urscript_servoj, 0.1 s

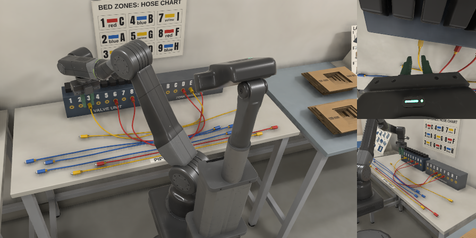R joints -36 43 64 0 73 22, 576 289 110, 0 0 -100, 24 -97 0, 25. Torso joints 405. Base. Camera -611 331 1006, 71 -28 -65, -33 -94 6
servoj([-0.6217, 0.7460, 1.1140, -0.0033, 1.2811, 0.3847])
rq_move(198)
set_torso([0.405])
set_base([0.000, 0.000, 0.0000])

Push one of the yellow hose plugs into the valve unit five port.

servoj([-0.6574, 0.7099, 1.1610, -0.0039, 1.2708, 0.1798])
set_base([0.000, 0.000, -0.0004])
